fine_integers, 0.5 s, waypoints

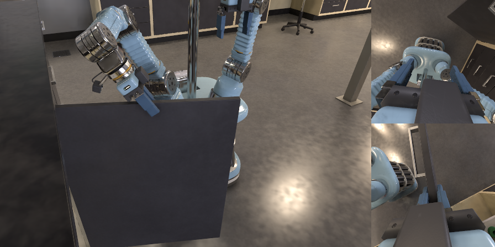R 465 -381 802, 18 51 -84, 94 -33 1, 23. L 312 -26 928, 0 0 -100, 0 -100 0, 94. Camera 1078 -582 1203, -73 36 -58, 44 90 1
46474,-38071,80230,-22310,-15841,-6648,2260,31178,-2589,92822,-31395,4,44,9400

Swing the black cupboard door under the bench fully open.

42583,-36582,80143,-21003,-17159,-6260,1657,31187,-2583,92820,-31408,6,17,9400
